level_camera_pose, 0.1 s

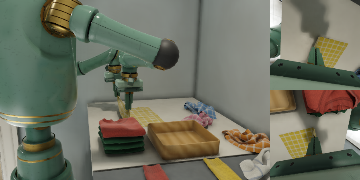R -27 324 1025, -4 100 3, -95 -3 -32, 1. L -92 327 1244, 7 100 -2, 95 -6 31, 3. Base. Camera 1222, 0 24 97, 100 -1 0
R493581506496600503405497468001 L477582561507600498595494531003 B500500500

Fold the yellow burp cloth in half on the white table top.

R500579509496600503405497469000 L484579563510600499595491531005
